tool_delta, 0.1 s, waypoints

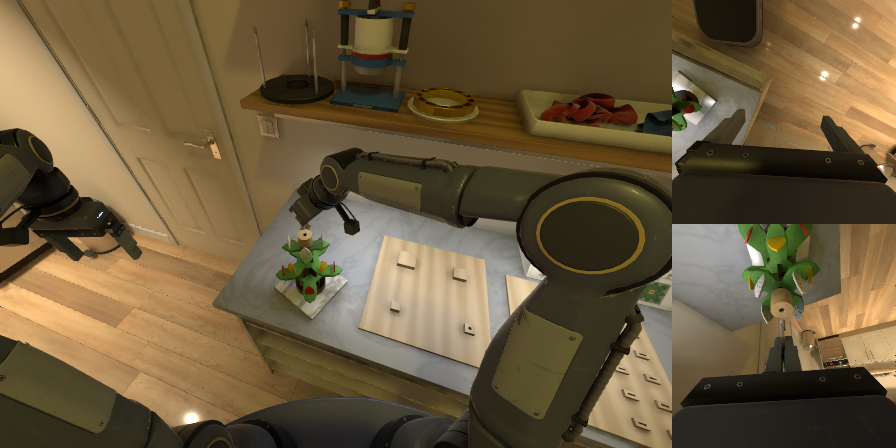R -80 435 457, -44 82 37, -64 0 -77, 3. L -473 423 334, 0 100 0, -100 0 -3, 110. Base. Camera 1611, 0 71 70, 100 0 0

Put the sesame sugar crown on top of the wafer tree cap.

R503499504500500500502 L500499499500500500500 B500500500
